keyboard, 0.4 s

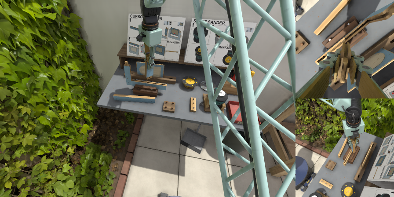R 10 546 771, -1 100 1, -52 -2 86, 19. Camera 1582, 0 75 66, 100 0 0

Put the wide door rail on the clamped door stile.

> d64 f4 s29 e31 x18
